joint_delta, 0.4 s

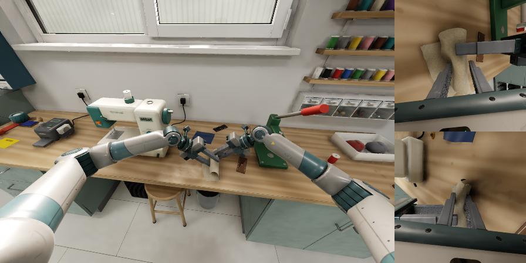R joints 57 33 -60 94 -91 63 -131, 653 -29 43, 8 71 -70, 0 -71 -71, 23. L joints 63 35 -73 105 80 -51 66, 610 -15 46, 15 -70 -70, 0 -71 71, 43. Torso joints 630. Base. Camera 142 10 589, 79 9 -61, 11 -99 0

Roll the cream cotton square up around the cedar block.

R571472440512428585594495 L505570520559500492509487 B500500500
